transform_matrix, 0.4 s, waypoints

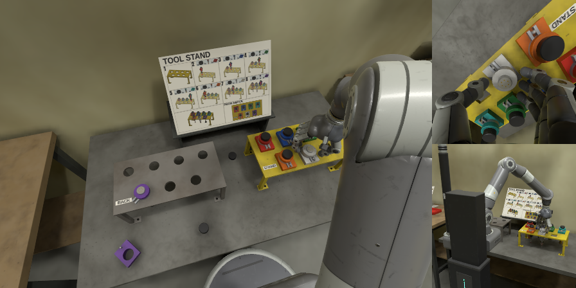R 516 -309 181, 2 1 -100, 70 71 3, 62, tips 0 -44 176, 30 41 178, 0 42 178, -30 41 178. Base. Camera 222 151 839, 52 -14 -84, -27 -96 0
matrix: -0.710 0.704 0.024 0.516 0.704 0.710 0.015 -0.309 -0.007 0.027 -1.000 0.181; gripper: 0.062; thumb: 0.000 -0.044 0.176; index: 0.030 0.041 0.178; middle: 0.000 0.042 0.178; ring: -0.030 0.041 0.178
base: 0.000 0.000 0.000

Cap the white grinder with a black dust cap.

matrix: -0.710 0.704 0.024 0.516 0.704 0.710 0.014 -0.308 -0.007 0.027 -1.000 0.219; thumb: 0.000 -0.043 0.176; index: 0.030 0.042 0.178; middle: 0.000 0.041 0.178
